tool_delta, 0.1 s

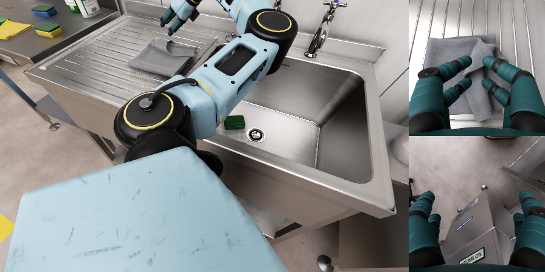R 426 268 -177, 0 100 0, -34 0 94, 112, tips 19 -66 131, 19 66 131, -19 66 131, -19 -66 131. L -126 290 702, -63 73 28, 40 -1 91, 14, tips 19 15 130, 19 -14 130, -19 -15 130, -19 15 130. Camera 1302, 0 80 60, 100 0 0

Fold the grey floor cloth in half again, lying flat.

R500500500t500500500i500500500m500500500r500500500 L479491512521493477508t500504501i500496502m500497502r500503502
